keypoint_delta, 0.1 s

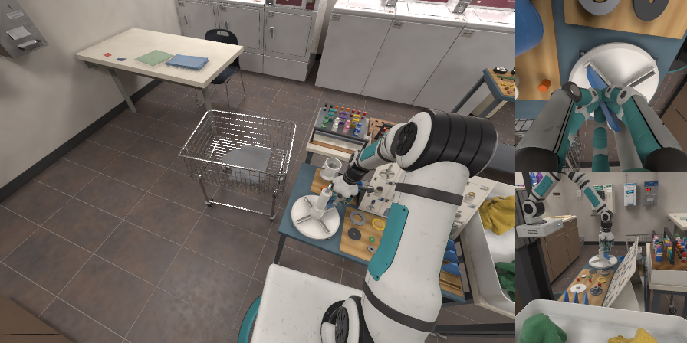R 350 802 465, -9 99 -5, -93 -10 -36, 11, tips 0 -10 144, 9 -2 146, 9 11 145, -10 11 145, -10 -2 147. Base. Camera 1644, 0 79 62, 100 0 0

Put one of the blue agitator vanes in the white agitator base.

R493508506489499497509501503t500502499i488504493m491494495r508496495l513504492 B500500500
